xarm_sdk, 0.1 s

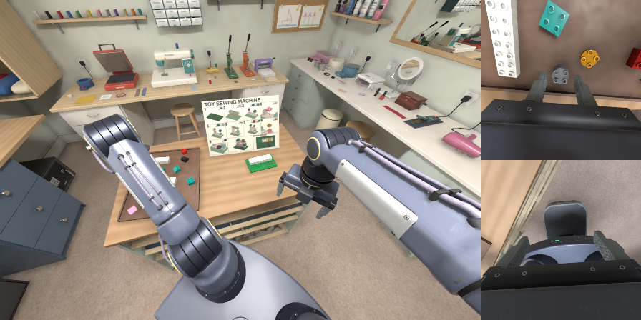R 307 29 263, 0 0 -100, 0 -100 0, 110. L 150 734 49, -1 0 -100, -72 -69 1, 45. Base. Camera 36 47 691, 54 37 -75, 57 -82 0
right.set_servo_cartesian([307.1, 28.6, 262.5, 179.9, 0.1, 0.0])
right.set_gripper_position(850)
left.set_servo_cartesian([150.4, 733.8, 49.2, 179.7, 0.1, -46.2])
left.set_gripper_position(350)
base.move(0.0, 0.0, 0.0)

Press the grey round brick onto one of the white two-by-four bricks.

right.set_servo_cartesian([307.2, 28.5, 262.5, 179.9, 0.2, 0.0])
left.set_servo_cartesian([150.8, 734.0, 33.5, 179.6, 0.1, -46.4])
